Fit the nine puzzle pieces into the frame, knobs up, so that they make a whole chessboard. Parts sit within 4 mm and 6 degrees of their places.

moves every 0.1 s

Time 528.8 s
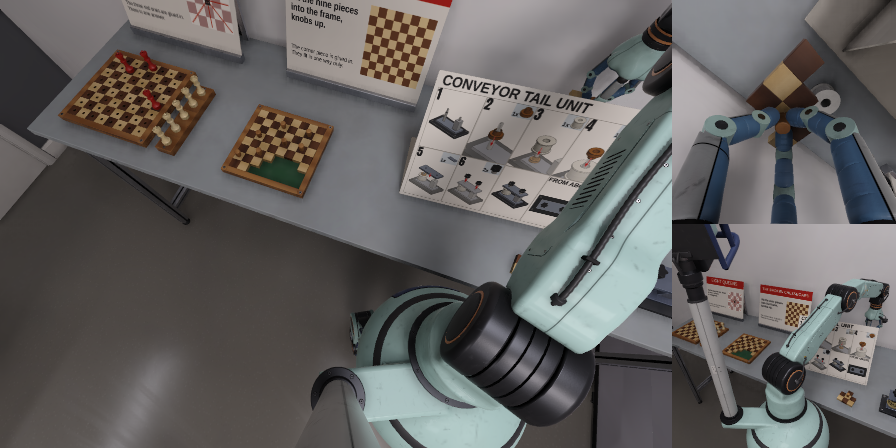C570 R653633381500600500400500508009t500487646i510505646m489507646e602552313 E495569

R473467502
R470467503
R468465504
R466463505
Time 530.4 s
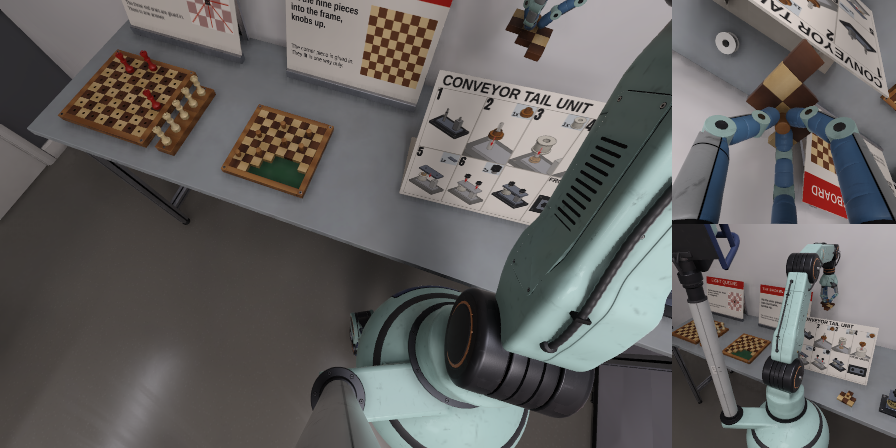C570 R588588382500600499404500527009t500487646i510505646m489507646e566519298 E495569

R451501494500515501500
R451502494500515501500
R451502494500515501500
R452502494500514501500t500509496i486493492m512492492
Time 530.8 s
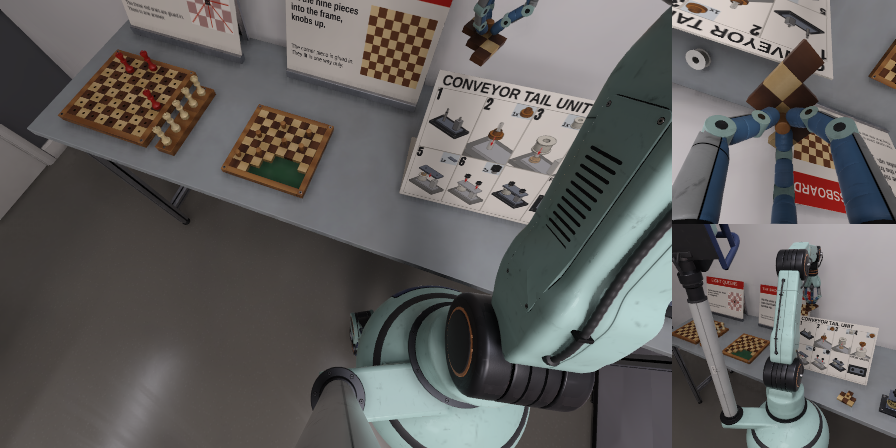C570 R567589379500600500412500548009t500487646i510505646m489507646e558515293 E495569

R451502494500514500500
R451502494499515500500
R453501495500515501500
R453501494500514501500
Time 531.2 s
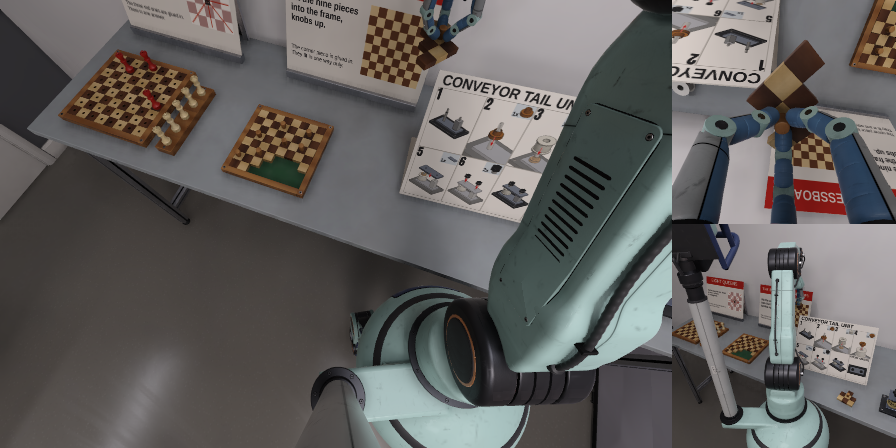C570 R545590376500600500425500566009t500486646i509505646m488506646e551513291 E495569

R453502494500514501500
R451506494500515501500
R452512493500515501500
R454517491500514501500
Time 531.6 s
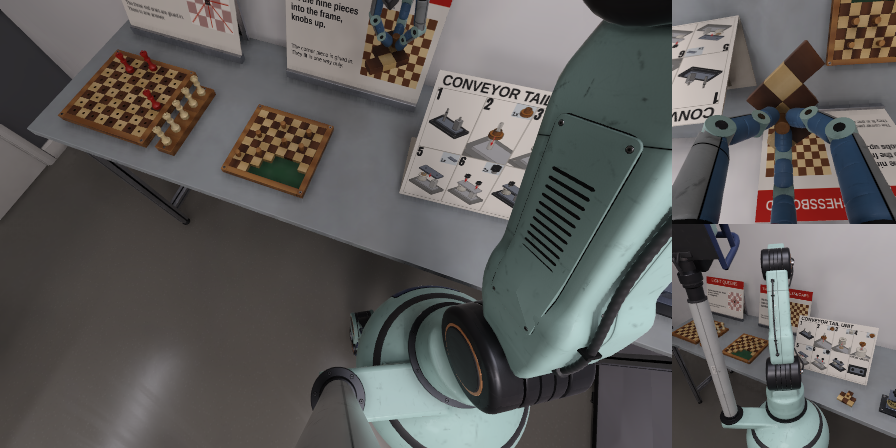C570 R525593373500600500442500581009t500486646i509505646m488506646e544513290 E495569

R458522491500514501500
R460526491500515501500
R462530490500515501500
R463531490500514501500
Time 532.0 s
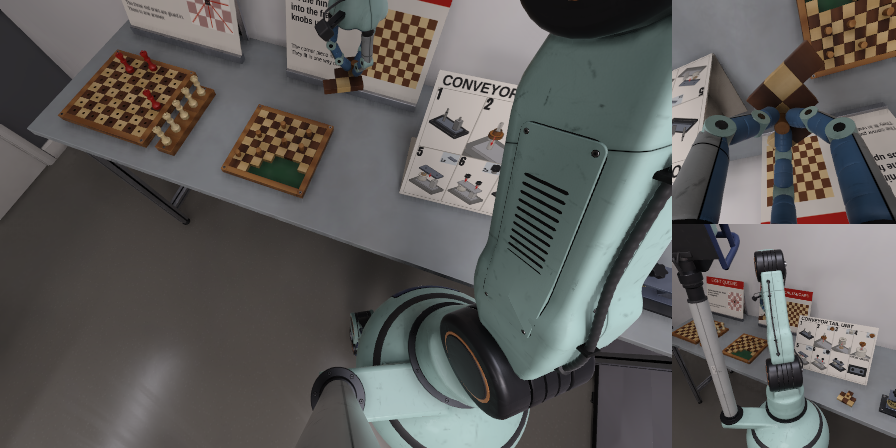C570 R509602369499600500458500591009t500486646i509505646m488506646e537515291 E495569

R464531489500514501500
R465531489500515500500
R464531489500515500500
R464531490500514501500
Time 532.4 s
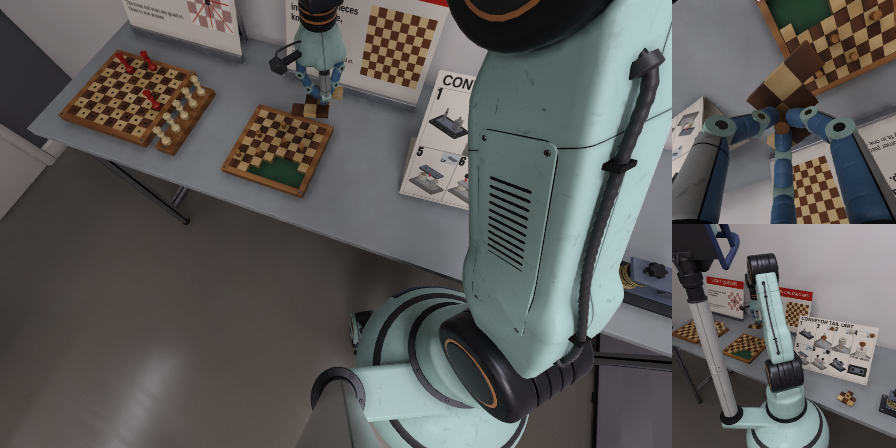C570 R491617364500600500482500598009t500486646i509505646m488506646e530519294 E495569

R465531491500514501500
R467529492500513501500
R468527491500512501500
R470524491500510501500
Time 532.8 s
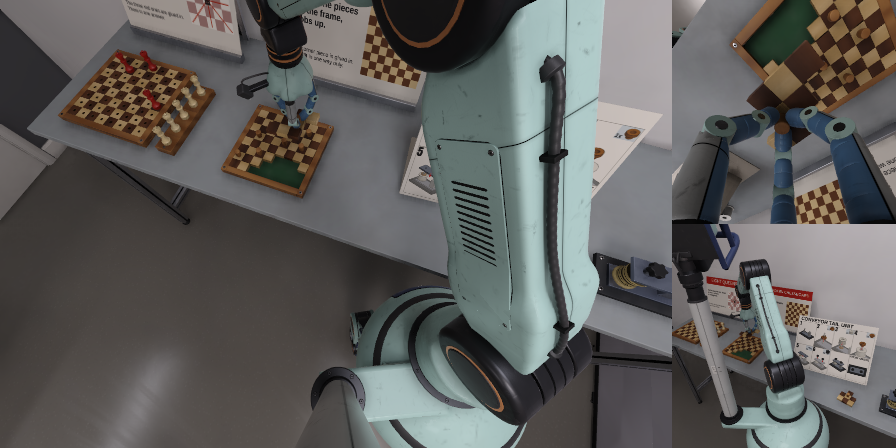C570 R477630360499600500501500600009t500486646i509505646m488506646e521525298 E495569

R472523493501506501500
R474524494t500509496i489494494m511494495
R476523494t500510495i488494492m512494493
R479522494500500500500i487493492m513493493
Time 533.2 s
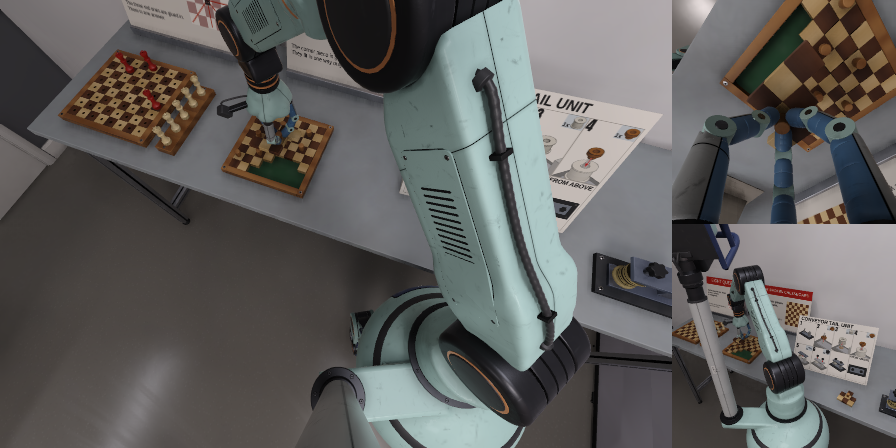C570 R465640357499600501507499600009t500486646i509505646m488506646e513531300 E495569

R481522495
R485522497
R489521498
R493520499
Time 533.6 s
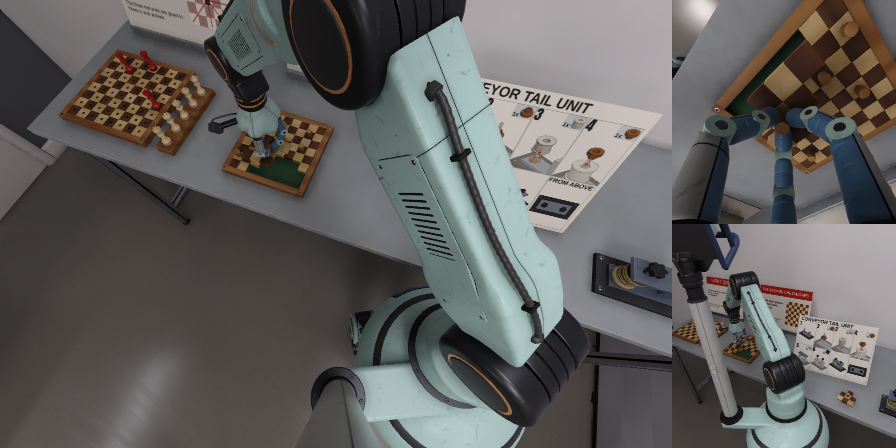C570 R458650355499600501507499600009t500486646i509505646m488506646e507537302 E495569

R497519499
R499517499
R500514499
R500512499
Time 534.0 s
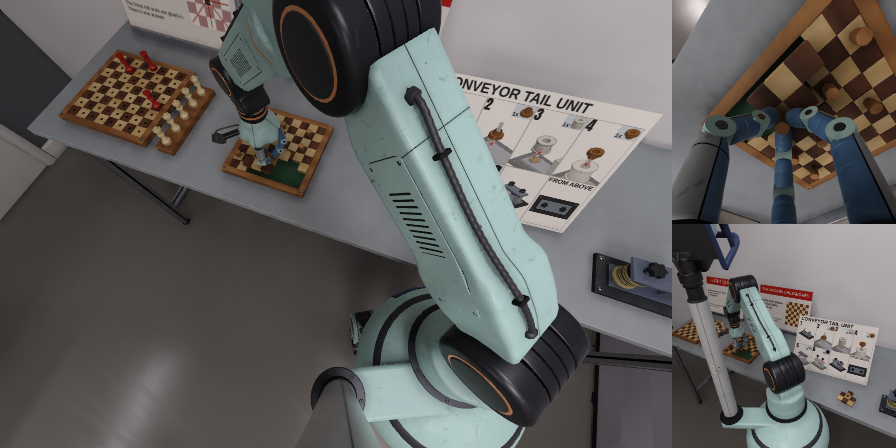C570 R458657355499600501507499600009t500486646i509505646m488506646e505541304 E495569

R500510500
R500507500
R500504501
R500503500
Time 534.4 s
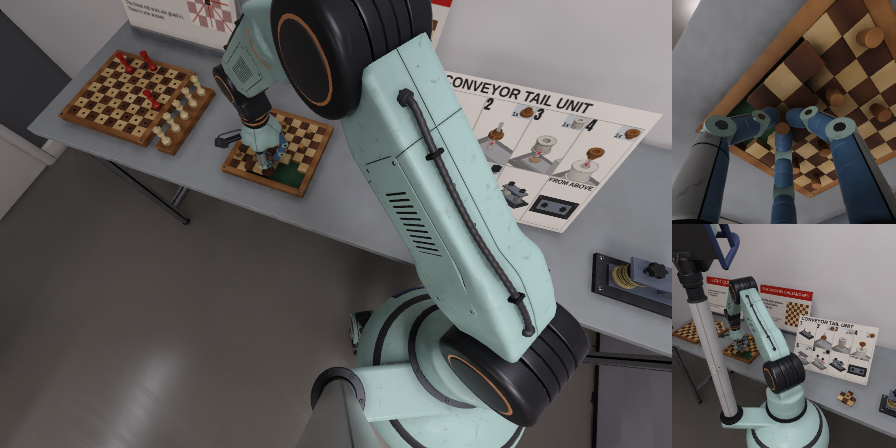C570 R458661355499600501507499600009t500486646i509505646m488506646e504543305 E495569

R500502500
hold
hold
R501501499501499502500
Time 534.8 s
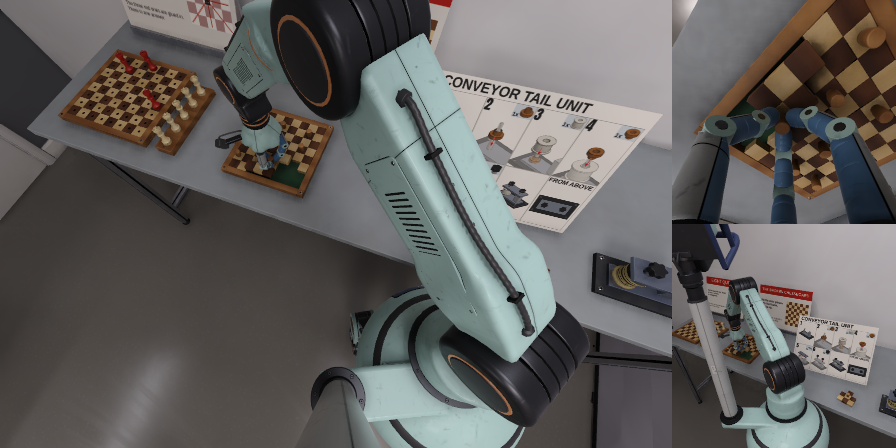C570 R457661355499600501507499600009t500486646i509505646m488506646e504543305 E495569

R502502498502499503500
R502502498503499502500
R501502498503499502500
R500501498503500501500
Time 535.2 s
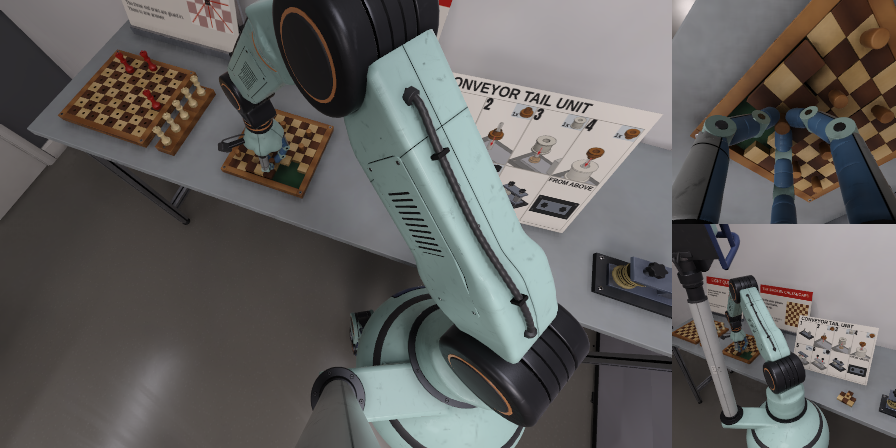C570 R458662354495600505505496600009t500486646i509505646m488506646e505541304 E495569

R500501499
R499501499501500500500
hold
R500500500
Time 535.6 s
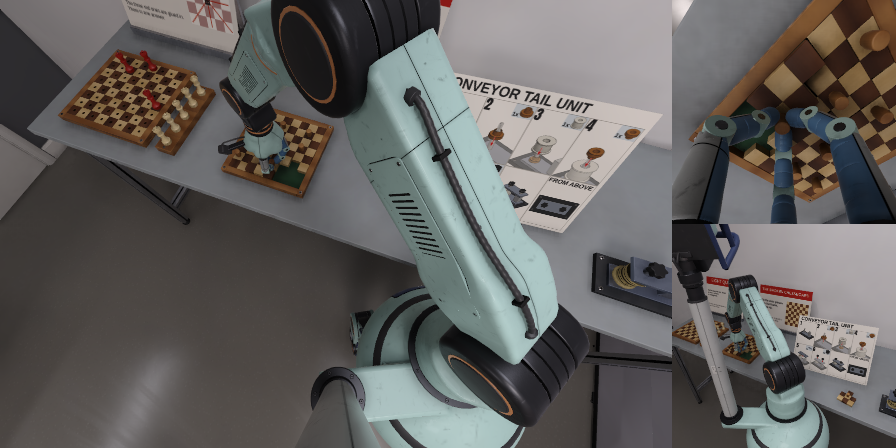C570 R458663354495600507505494600009t500486646i509505646m488506646e505541304 E495569

hold
hold
R500501501498500500500
R500501501497500499500
R500502501496500499500
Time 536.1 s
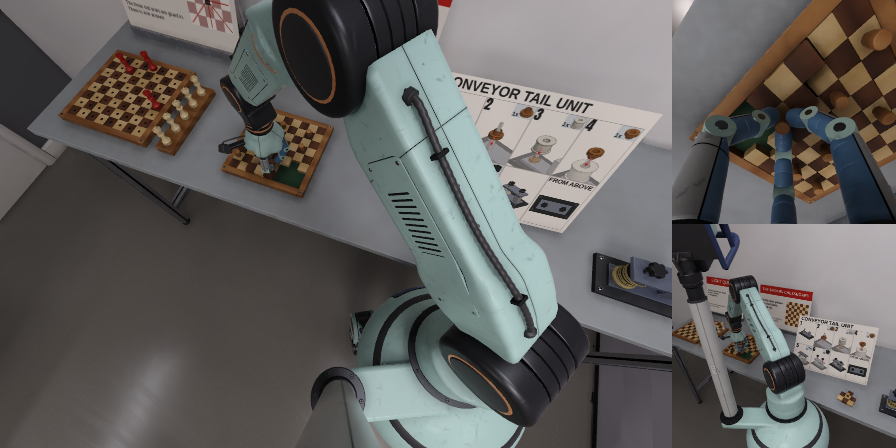C570 R458663354495600505505496600009t500486646i509505646m488506646e505542305 E495569

R499501502496500499500
R500501502497500499500
R500501501498500499500
R500501500
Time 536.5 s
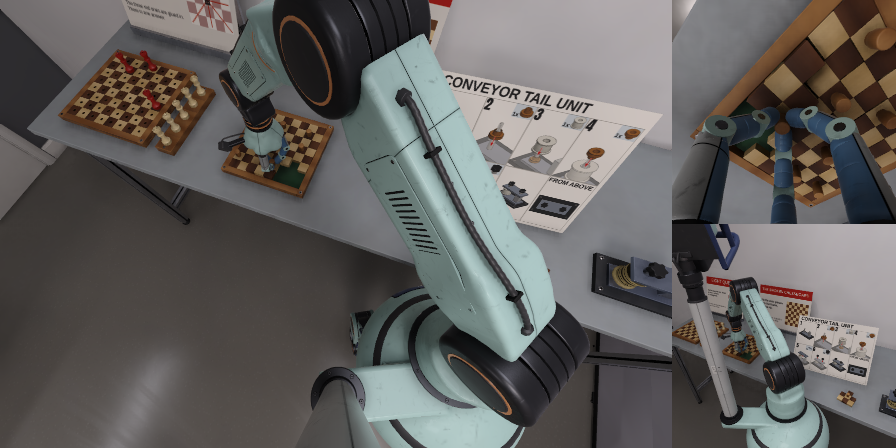C570 R458664354497600499505501600009t500486646i509505646m488506646e504544306 E495569

hold
hold
R499501501
R499502501500500499500
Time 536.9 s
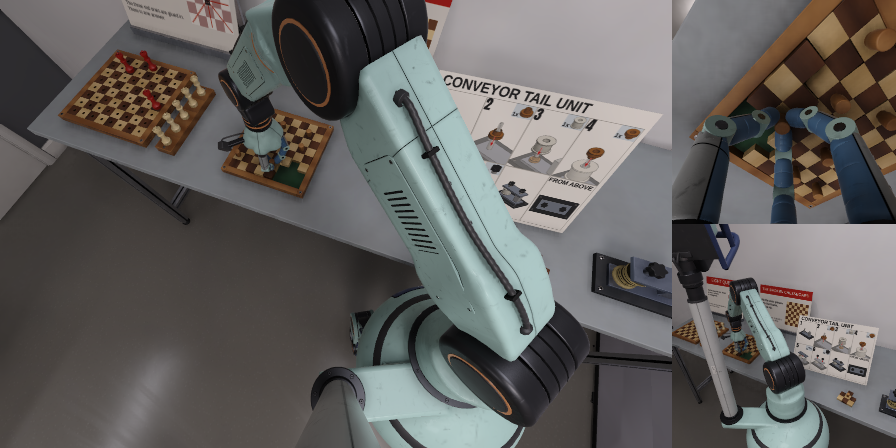C570 R457664355498600499505501600009t500486646i509505646m488506646e504545306 E495569

R499503501
R499503500
R499503500
R500503500
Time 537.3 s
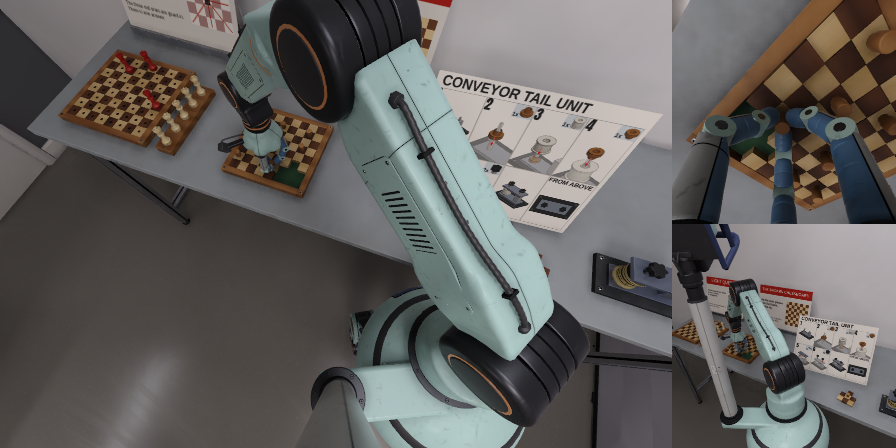C570 R457665355498600499505501600009t500486646i509505646m488506646e503546307 E495569

hold
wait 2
Rt500505498i494496497m507497497
Rt500501500i499500500m501500500
Rt500498500i502501500m498501500
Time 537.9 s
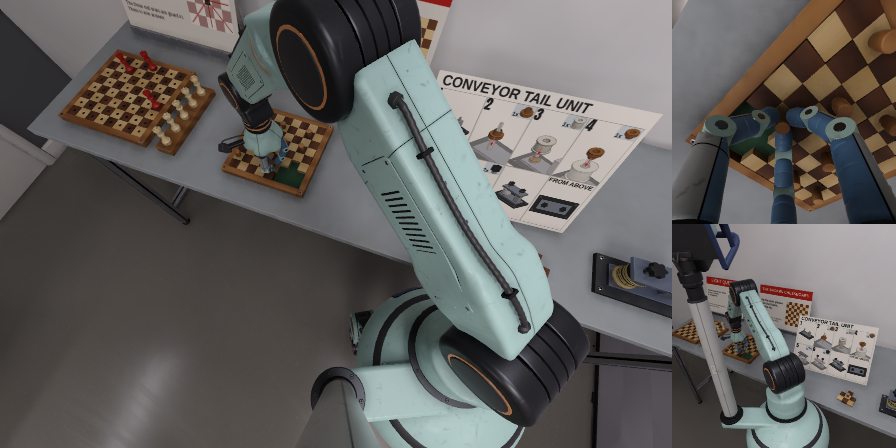C570 R457666355498600499505501600010t500486646i510506647m488507646e503546307 E495569

Rt500496500i503502500m496502500
Rt500492499i509505499m493504499
Rt500492500m493504500
Rt500496500m496502500
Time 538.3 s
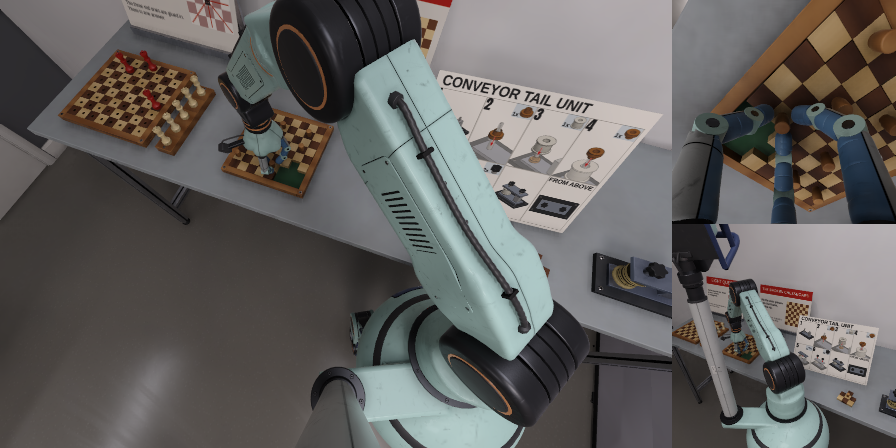C570 R457666355498600499505501600021t500480646i515508646m483509646e503546307 E495569

hold
hold
hold
R500499500t500496500i504502500m496503500
R500496500
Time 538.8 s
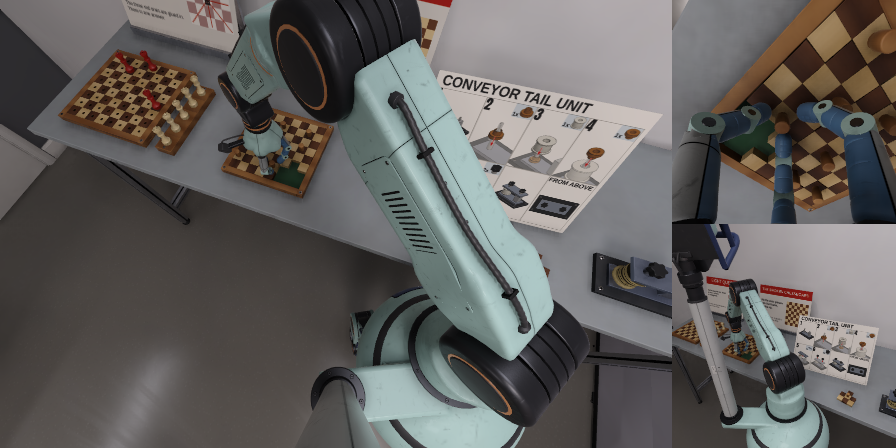C570 R457665355498600499505501600032t500476646i521512646m479512646e503546307 E495569

R500493500t500496500
R500490500
R500486500
R501482500
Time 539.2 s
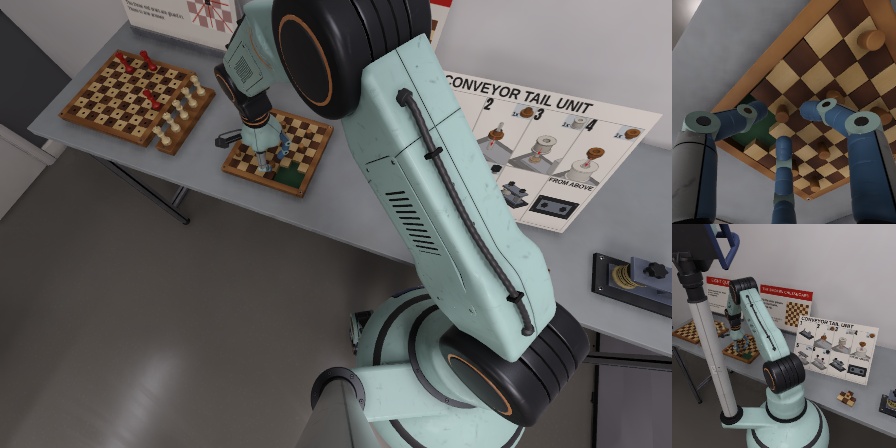C570 R457660355498600499505501600037t500474646i523513646m477513646e504544306 E495569

R502479499
R505475499
R513475497
R522476495499499500500
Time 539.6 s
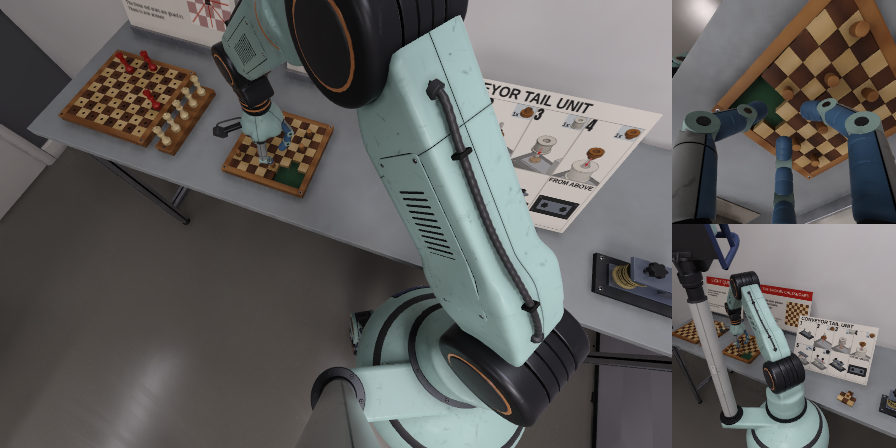C570 R462650354498600499505501600037t500473646i523513646m477514646e508537302 E495569

R530480492499496500500
R535484491500493500500
R540486490500491499500
R545487489500489499500
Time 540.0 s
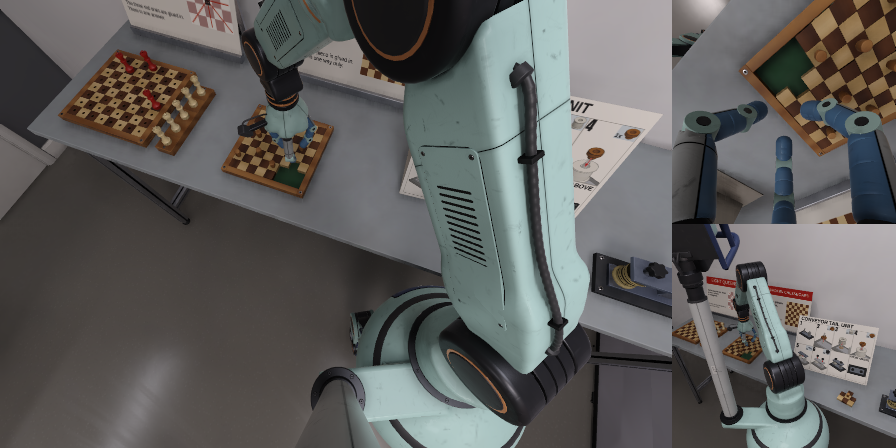C570 R477643350498600499494501600037t500473646i523513646m477514646e518526298 E495569

R549489488500489499500
R551490488500488499500
R550489488499488499500
R548488488499489499500
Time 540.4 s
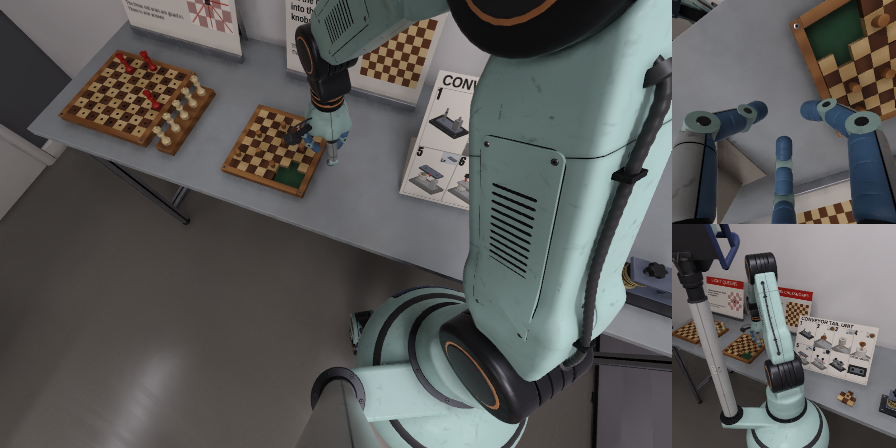C570 R499638345498600499477501597038t500473646i523513646m477514646e530517291 E495569

R550488488500488499500
R551489488500488499500
R551489488500488499500
R550489488500489499500
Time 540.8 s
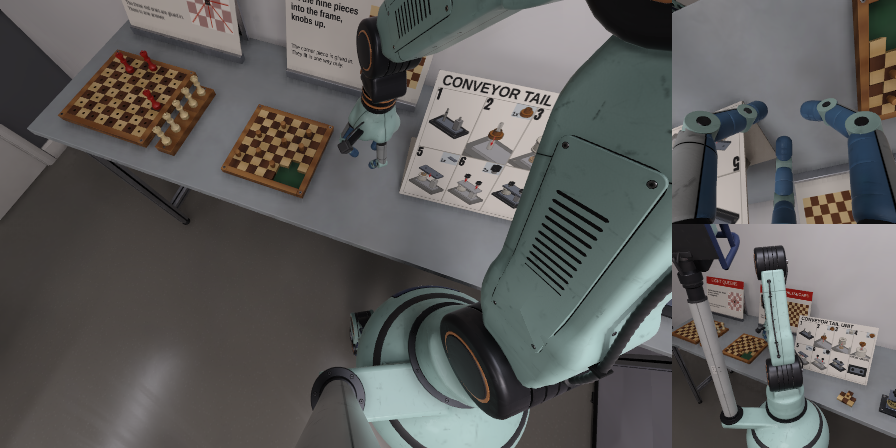C570 R521633340498600500460500592038t500473646i523513646m477514646e541510283 E495569

R549491488500489499500
R550494487499488499500
R551496485499488499500
R551497484500489499500
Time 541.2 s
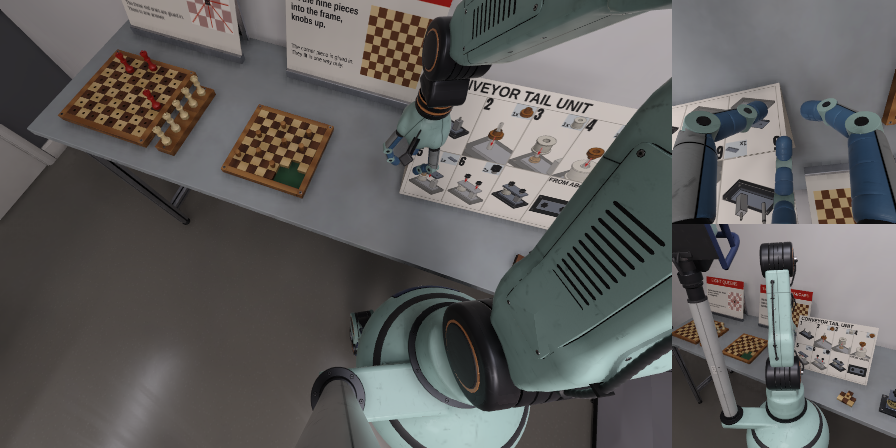C570 R543631334498600499444500583038t500473646i523513646m477514646e550506275 E495569

R552499483500489499500
R551501484500489498500
R551502483500488498500
R551502481500488499500
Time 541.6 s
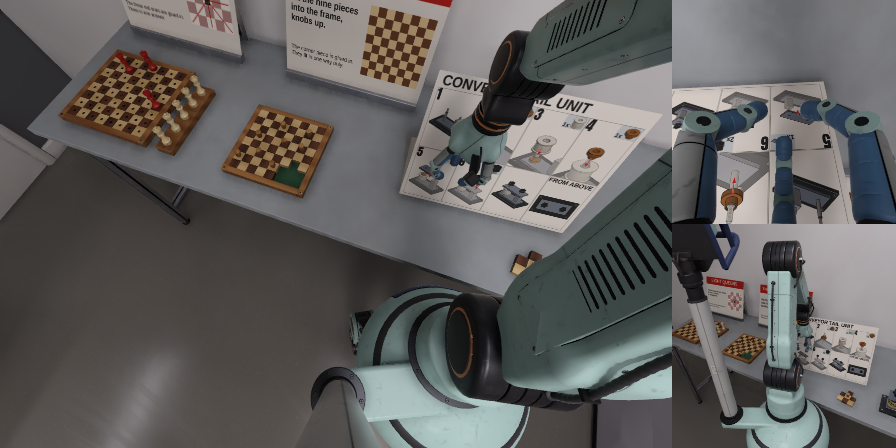C570 R565631327499600500431499572038t500473646i523513646m477514646e555504269 E495569

R551502480500488499500
R551503480500489498500
R550505479500489498500
R548507477499488499500
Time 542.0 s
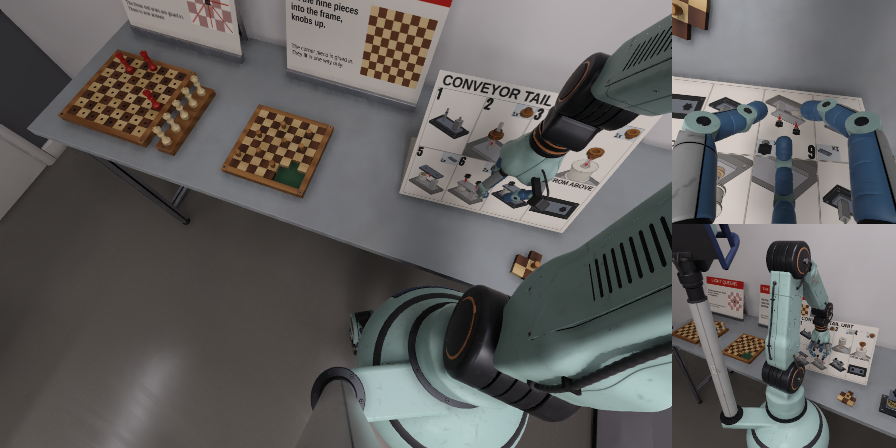C570 R586633318499600500420499560038t500473646i523513646m477514646e560504267 E495569

R545508473499489499500
R543510469500490498500
R538512466500494498500
R534515466
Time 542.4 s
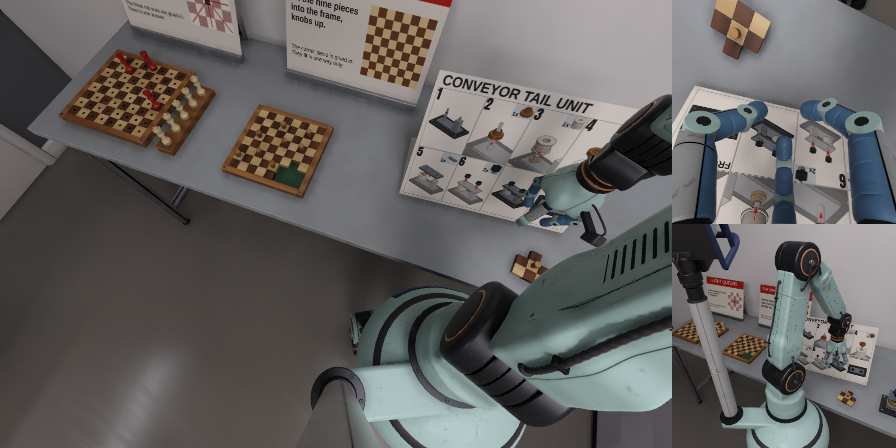C570 R604637304499600501413499550038t500473646i523513646m477514646e566505267 E495569

R530516468
R528517471499500499500
R524518475
R520519478
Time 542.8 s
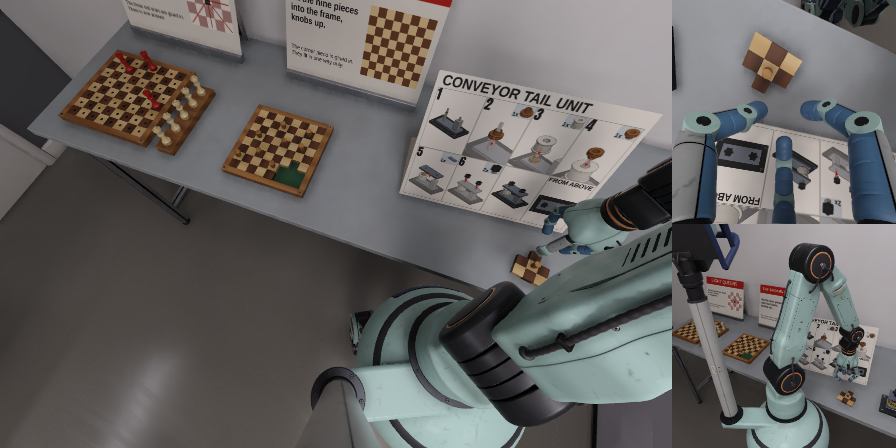C570 R615645292500600500413500549038t500473646i523513646m477514646e575507269 E495569

R516519482
R512519486
R507520492
R503520498
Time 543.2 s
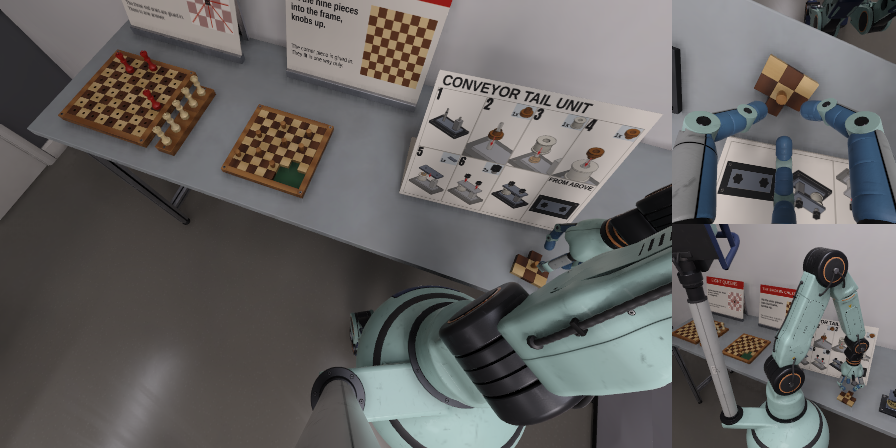C570 R619653288500600500413500549038t500473646i523513646m477514646e585511272 E495569

R501516500
R501513500
R501509500
R500504500
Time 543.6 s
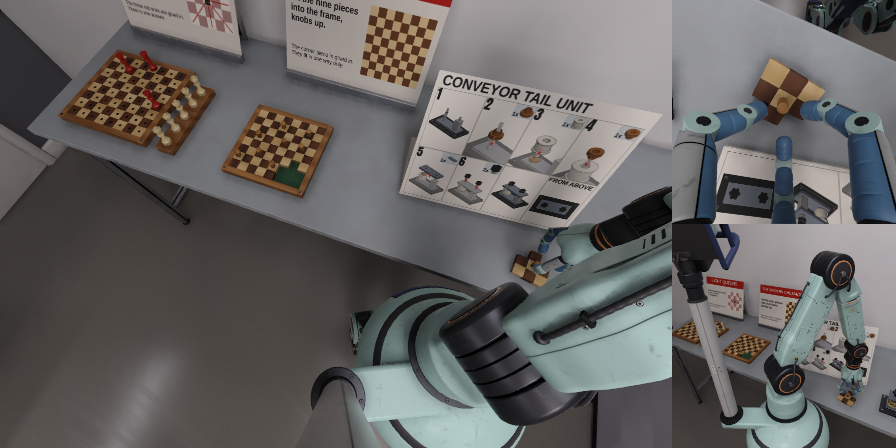C570 R619658288500600500413500549038t500473646i523513646m477514646e590514275 E495569

R500502500
hold
R500500500
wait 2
R500502500
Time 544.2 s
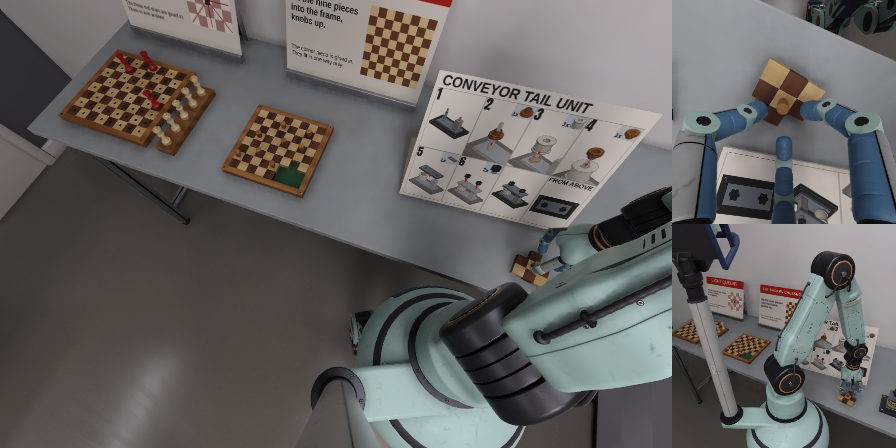C570 R619658288500600500413501549038t500473646i523513646m477514646e591514275 E495569

R500505500
R501510501
R501513501
R500514500
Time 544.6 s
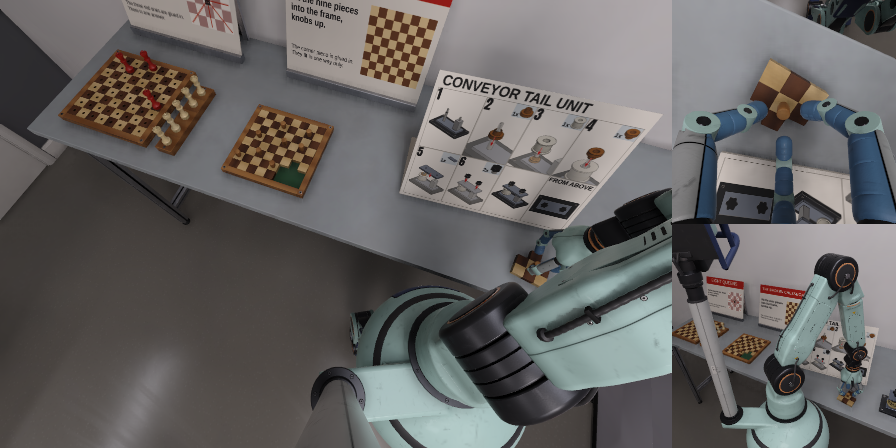C570 R620662288500600500413500549038t500473646i523513646m477514646e594517278 E495569

R500513500
R500510500
R500507500
hold
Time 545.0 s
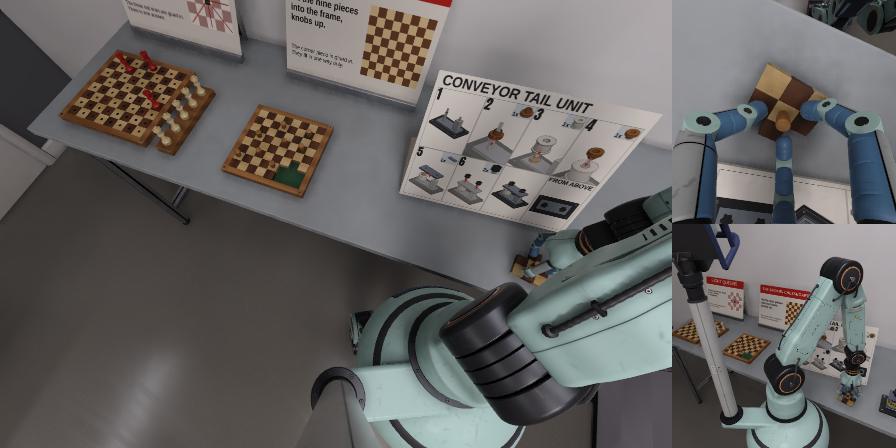C570 R620667288500600500413500549038t500473646i523513646m477514646e598520280 E495569

hold
hold
Rt500505500i497498500m503498500
hold
Rt500505500m503498500
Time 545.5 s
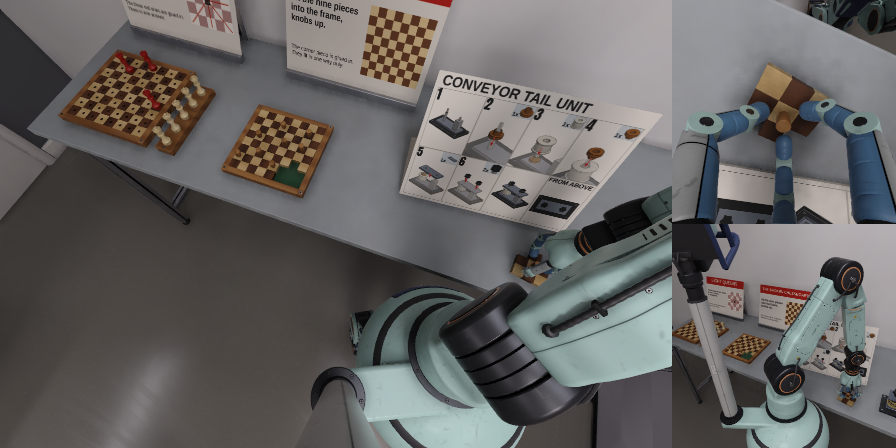C570 R620667288500600500413501549033t500477646i521512646m478512646e598520280 E495569

Rt500505500i497498500m504498500
Rt500505500i497498500
Rt500505500i497498500m504498500
Rt500505500i497498500m504498500
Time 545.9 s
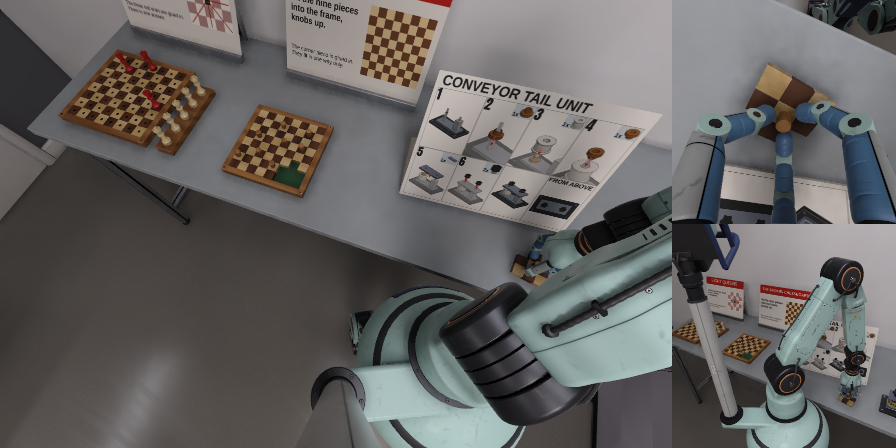C570 R620667288500600500413501549025t500482646i519510646m482511646e598520280 E495569

Rt500505500i496498500
Rt500505500m504498500
Rt500505500i496498500m504498500
Rt500505500i496498500m504498500
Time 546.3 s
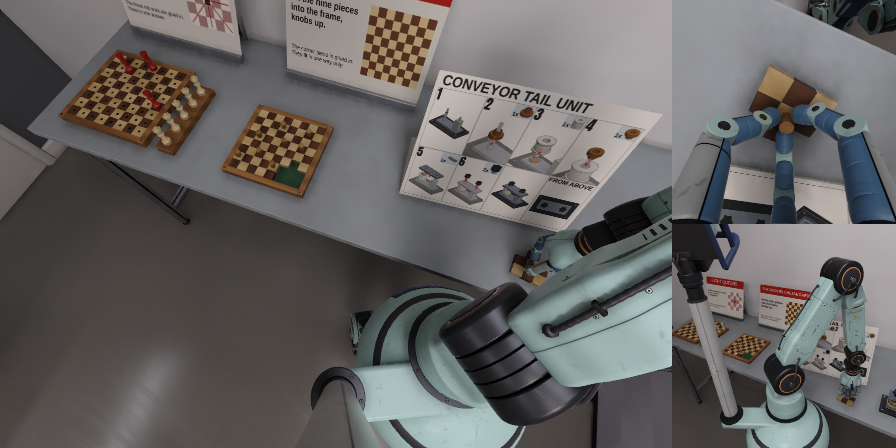C570 R620667288500600500413501549015t500488647i515508646m485509646e598520280 E495569

Rt500505500m504497500
Rt500502499i498499499m502498499
Rt500505497i493496496m507495496
Rt500509494i488493493m512493492
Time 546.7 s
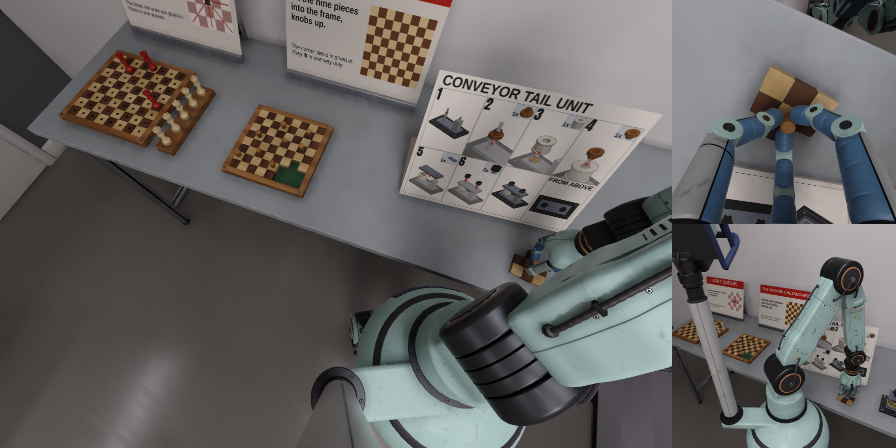C570 R620667288500600500413501549011t500490647i513507646m487507647e598520280 E495569

Rt500510494i487493493m514492492
Ri487493493
R500498500m513493493
R500495500
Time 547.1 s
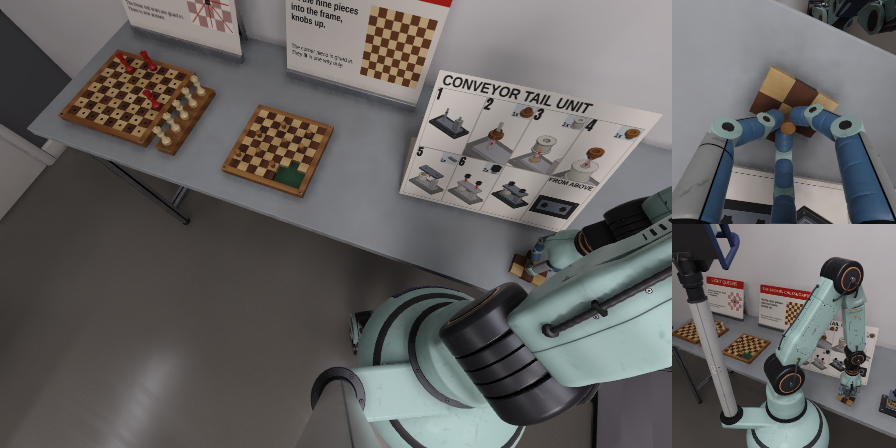C570 R620667288500600500413501549009t500491646i513507646m488507646e598520280 E495569

R500491501
R500487501
R500489500
R500494500
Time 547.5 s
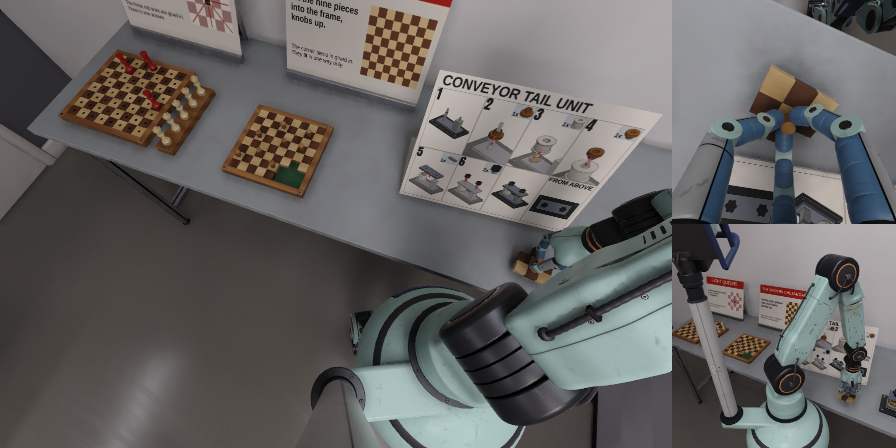C570 R620662288501600500413501549009t500491646i513507646m488507646e594517278 E495569

hold
hold
R500499500
R500497500
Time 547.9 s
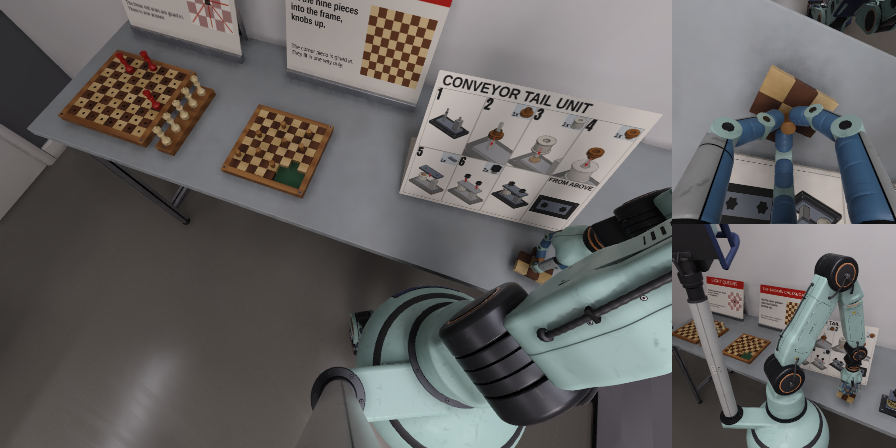C570 R620662288500600500413501549009t500491646i513507646m488507646e593516277 E495569

R500494500
R499491500
R499487500m513494493
R500484500
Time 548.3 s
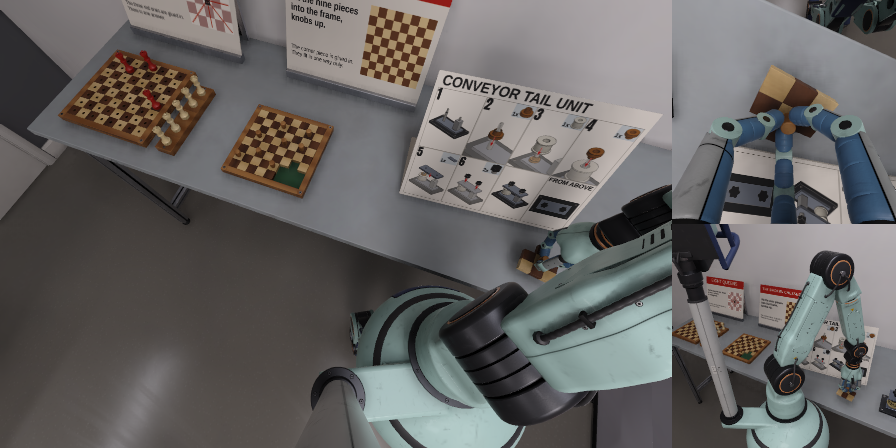C570 R619657288501600500413501549009t500491646i513507646m488507646e590514275 E495569

R500481500
R498478501
R495475505
R493474509
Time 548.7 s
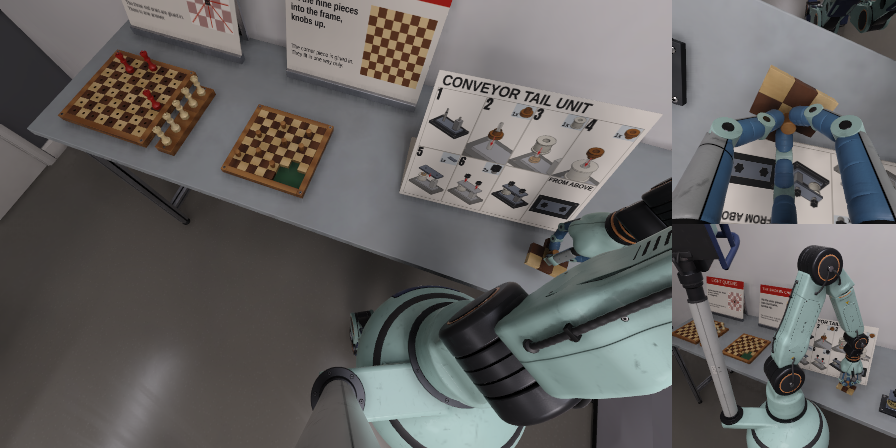C570 R618648289501600500413501549009t500491646i513507646m488507646e581509270 E495569

R488476516
R484477522
R479479527
R475480529
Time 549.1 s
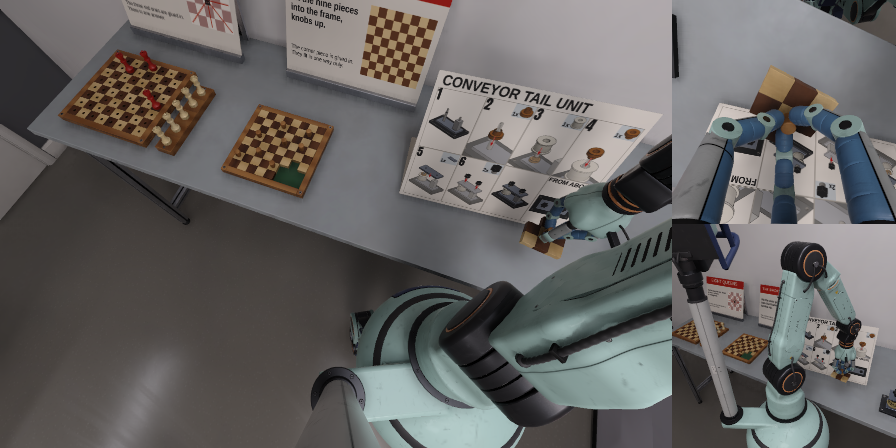C570 R610637299501600499413501549009t500491646i513507646m488507646e570505267 E495569

R471481530
R468481531
R465483530
R462486529
